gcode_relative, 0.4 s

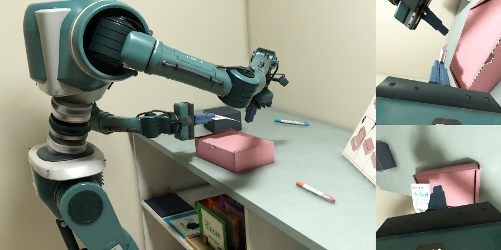R 535 -5 934, -2 42 -91, 5 -91 -42, 0. L 436 64 940, 100 5 -7, -7 -1 -100, 0. Base. Camera -320 -1356 1338, 42 87 -25, 89 -45 -8

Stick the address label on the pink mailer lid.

T2 G91 G1 X2.1 Y-42.5 Z-9.8 A0.0 B0.5 C0.6 S0.0
